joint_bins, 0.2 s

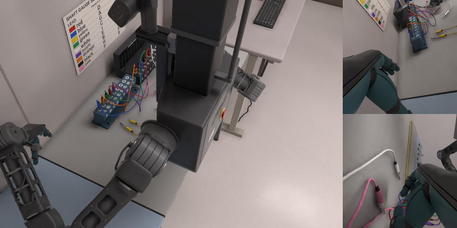R joints -42 27 39 122 104 -89 -148, 281 -356 46, 69 38 -62, -48 88 0, 11, tips 17 28 107, 18 66 107, 6 43 74, -10 40 66. L joints 26 60 -9 117 95 -89 -33, 444 287 226, 0 0 -100, -34 94 0, 96, tips 15 12 123, 21 -106 124, 4 -106 125, -13 -107 122. Torso joints 381. Base. Camera -211 666 1148, 26 -60 -76, -90 -43 3

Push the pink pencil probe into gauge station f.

127 128 126 130 122 132 135 30 128 128 128 128 128 128 128 128 128 128 128 128 128 128 128 128 128 128 128 255 128 128 128 128 128 128 128 128 128 128 128 128 128 128 128 128
